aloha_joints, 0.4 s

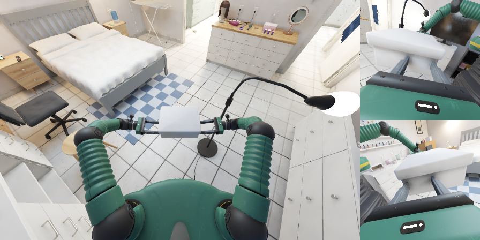R joints 24 73 3 70 63 93 34, 542 -140 890, 0 98 -18, 100 0 0, 69. L joints 34 75 19 70 50 86 39, 542 144 890, 0 -98 -18, -100 0 0, 68. Torso joints 613. Base. Head 0 54. Camera 108 0 1590, 58 0 -82, 0 -100 0
[0.599, 1.315, 0.330, 1.222, 0.864, 1.494, 0.681, 0.62, 0.426, 1.281, 0.052, 1.229, 1.103, 1.624, 0.591, 0.62, 0.613, 0.000, 0.000, 0.000, -0.001, 0.950]

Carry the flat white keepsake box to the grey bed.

[0.584, 1.313, 0.337, 1.231, 0.867, 1.485, 0.680, 0.62, 0.410, 1.282, 0.059, 1.231, 1.103, 1.620, 0.590, 0.62, 0.613, 0.001, 0.001, 0.019, 0.000, 0.950]
